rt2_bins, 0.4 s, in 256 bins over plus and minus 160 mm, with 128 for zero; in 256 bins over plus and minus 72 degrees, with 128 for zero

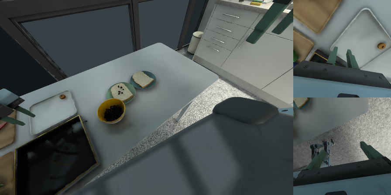R 323 -447 332, 0 0 -100, 0 -100 0, 110. L 578 332 67, 0 0 -100, 61 -79 0, 29. Base. Camera 211 -33 441, 52 -26 -81, -45 -89 0

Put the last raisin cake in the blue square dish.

0 128 128 128 128 128 128 0 182 81 127 128 128 131 187 128 128 128
